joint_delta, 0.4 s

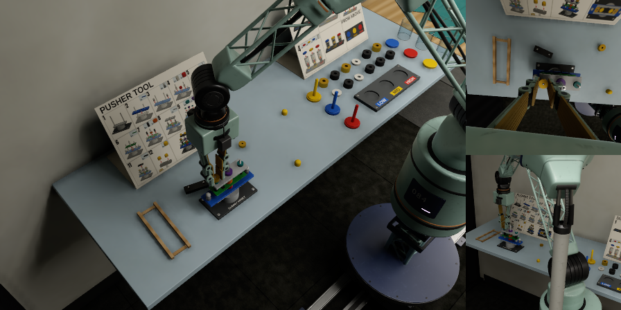R joints 32 36 97 0 47 -118, 703 -419 159, 0 0 -100, -100 6 0, 25. Torso joints 105. Base. Camera 1187 209 1197, -42 -48 -77, -75 66 0

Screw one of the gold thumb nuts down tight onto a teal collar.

R500500499500501870475 B500500500
